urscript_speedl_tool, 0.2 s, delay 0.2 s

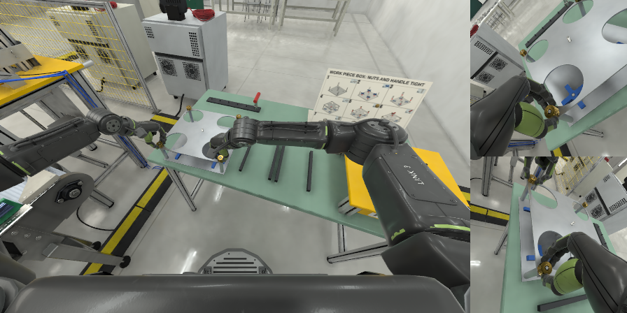R -55 488 378, -1 100 -1, -67 1 74, 15, tips 10 33 123, 25 62 125, 6 63 124, -10 40 62, -21 39 56. L -321 489 452, 1 100 0, -39 1 -92, 16, tips 16 -32 124, 24 -63 125, 6 -64 125, -10 -40 63, -21 -39 57. Base. Head 0 52. Camera 593, 0 79 62, 100 0 0

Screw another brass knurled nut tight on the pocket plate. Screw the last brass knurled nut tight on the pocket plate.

speedl(in_tool([-0.001, -0.001, -0.005, 0.00, -0.01, 1.71]), a=5) # right
rq_move(255) # right
set_thumb([-0.014, -0.041, 0.015]) # right
set_index([0.004, 0.019, 0.008]) # right
set_middle([0.002, 0.017, 0.008]) # right
set_ring([0.000, 0.000, 0.000]) # right
set_little([-0.003, -0.001, -0.008]) # right
speedl(in_tool([-0.002, 0.001, 0.001, -0.02, 0.01, 1.24]), a=5) # left
rq_move(252) # left
set_thumb([-0.007, 0.039, 0.017]) # left
set_index([0.001, -0.014, 0.006]) # left
set_middle([0.002, -0.022, 0.012]) # left
set_ring([0.000, 0.000, 0.000]) # left
set_little([0.000, 0.000, 0.000]) # left
set_base([0.000, 0.000, 0.00])
set_head([0.00, 0.00])
